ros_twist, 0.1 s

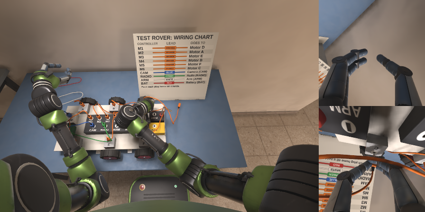R 525 65 944, 63 5 -77, -26 95 -15, 0, tips 0 -8 144, 12 0 143, -12 15 148. L 608 429 1121, 90 -7 -43, 33 75 58, 21, tips 0 20 145, 12 -18 147, -12 -19 146. Base. Head -1 60. Camera 99 0 1647, 50 -1 -87, -3 -100 0

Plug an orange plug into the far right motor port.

right_twist: {linear: {x: 0.002, y: -0.001, z: -0.021}, angular: {x: 0.00, y: 0.00, z: 0.00}}
right_gripper: {position: 0.000}
right_thumb: {thumb_x: 0.000, thumb_y: 0.000, thumb_z: 0.000}
right_index: {index_x: 0.000, index_y: 0.000, index_z: 0.000}
right_middle: {middle_x: 0.000, middle_y: 0.000, middle_z: 0.000}
left_twist: {linear: {x: 0.000, y: 0.000, z: 0.000}, angular: {x: 0.00, y: 0.00, z: 0.00}}
left_gripper: {position: 0.021}
left_thumb: {thumb_x: 0.000, thumb_y: 0.000, thumb_z: 0.000}
left_index: {index_x: 0.000, index_y: 0.000, index_z: 0.000}
left_middle: {middle_x: 0.000, middle_y: 0.000, middle_z: 0.000}
cmd_vel: {linear: {x: 0.000, y: 0.000}, angular: {z: 0.00}}
head: {pan: 0.00, tilt: 0.00}
